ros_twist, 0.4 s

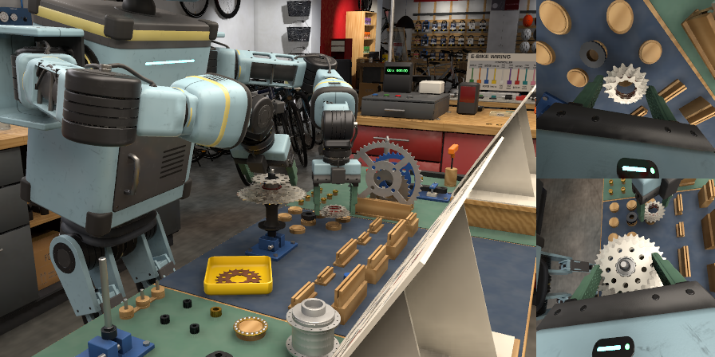R 353 26 167, -10 64 -76, 99 15 0, 87. L 427 222 48, 0 0 -100, 88 47 0, 75. Camera 833 -931 451, -44 86 -26, 89 45 0

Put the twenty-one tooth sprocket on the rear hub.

right_twist: {linear: {x: 0.001, y: 0.001, z: -0.004}, angular: {x: 0.00, y: 0.00, z: 0.00}}
right_gripper: {position: 0.077}
left_twist: {linear: {x: 0.000, y: 0.000, z: 0.000}, angular: {x: 0.00, y: 0.00, z: 0.00}}
left_gripper: {position: 0.065}
